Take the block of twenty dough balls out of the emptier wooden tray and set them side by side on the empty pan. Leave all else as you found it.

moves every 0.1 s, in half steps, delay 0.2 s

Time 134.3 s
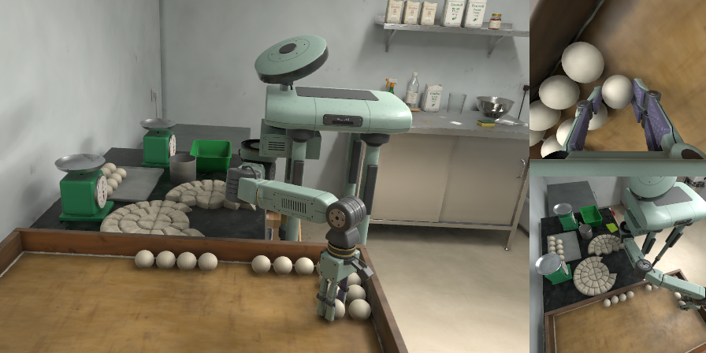C521 R554670478500600500429500429045e493622544

hold
hold
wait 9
R500470500
R497436500
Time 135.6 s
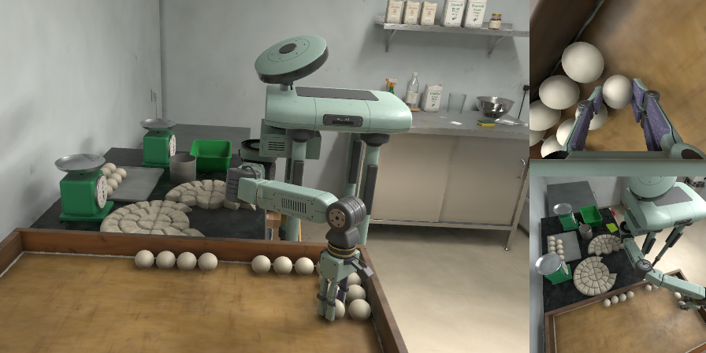C521 R554670478500600500429500429044e493622544

R485402509
R467394520
R435408540500504500500
R409436558503510500500
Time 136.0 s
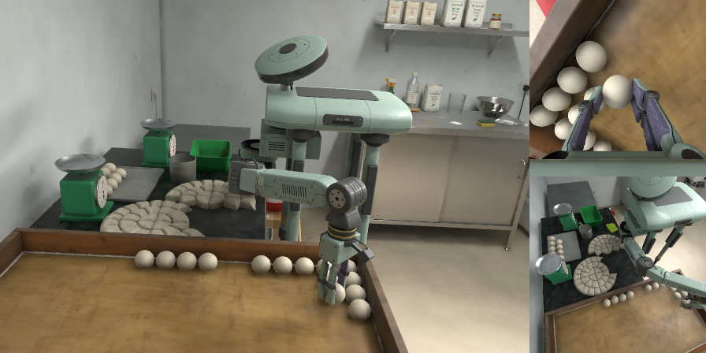C521 R551652480500600499429499429044e494614547

R387460572503520500500
R385478578502528501500
R383492581502538501500
R387498579503544500500e384480579
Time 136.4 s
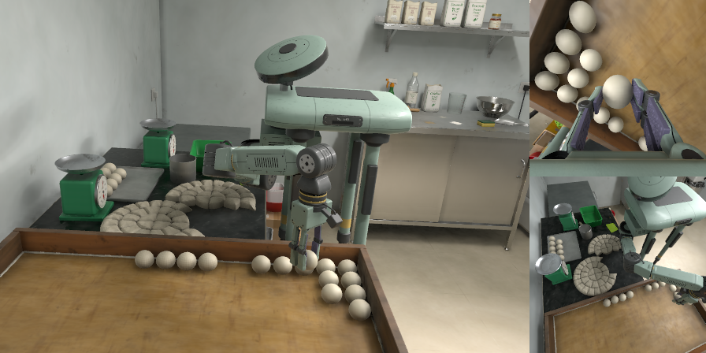C521 R530643494500600499421499439044e469607556

R387500579503548500500
R387500579503550500500
R387498579503552500500
R387500579503552500500
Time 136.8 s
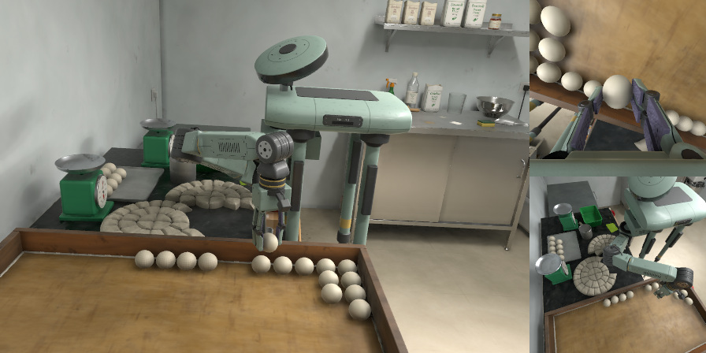C521 R507642510500600499405499468044e447603575

R387502579503550500500
R386504580503550500500
R398506590501550498500
R412506601500550500500e452506625
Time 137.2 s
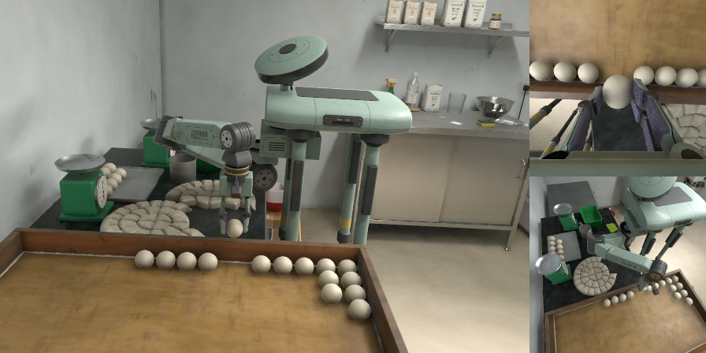C521 R484642527500600499400500503044e431602598

R418502611502550501500
R418500611503550500500
R418500611503550500500
R418500614503552500500
